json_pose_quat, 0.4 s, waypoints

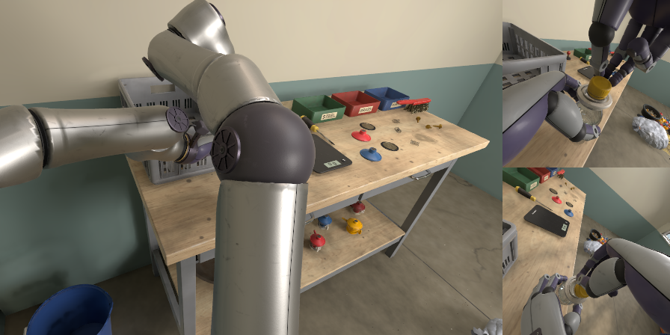R 542 -307 219, 1 0 -100, 6 -100 0, 0, tips 28 50 131, 24 64 137, 6 64 136, -11 28 78. L 540 -302 132, -24 -74 -62, -95 31 -1, 53, tips 17 -13 137, 25 -82 137, 5 -85 138, -15 -82 134. Camera 11 -175 535, 79 -21 -58, -17 -98 11
{"right": {"position": [0.542, -0.307, 0.219], "rotation": [0.001, -1.000, -0.030, -0.004], "gripper": 0.000, "thumb": [0.028, 0.050, 0.131], "index": [0.024, 0.064, 0.137], "middle": [0.006, 0.064, 0.136], "ring": [-0.011, 0.028, 0.078]}, "left": {"position": [0.540, -0.302, 0.132], "rotation": [0.349, 0.529, -0.730, 0.258], "gripper": 0.053, "thumb": [0.017, -0.013, 0.137], "index": [0.025, -0.082, 0.137], "middle": [0.005, -0.085, 0.138], "ring": [-0.015, -0.082, 0.134]}}

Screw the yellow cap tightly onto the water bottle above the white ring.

{"right": {"position": [0.540, -0.305, 0.218], "rotation": [0.003, -0.999, -0.034, -0.003], "gripper": 0.059, "thumb": [0.010, 0.006, 0.136], "index": [0.025, 0.083, 0.138], "middle": [0.005, 0.083, 0.138], "ring": [-0.011, 0.031, 0.088]}, "left": {"position": [0.541, -0.304, 0.132], "rotation": [0.349, 0.531, -0.729, 0.254], "gripper": 0.039, "thumb": [0.022, -0.047, 0.131], "index": [0.026, -0.073, 0.137], "middle": [0.005, -0.076, 0.136], "ring": [-0.017, -0.081, 0.133]}}
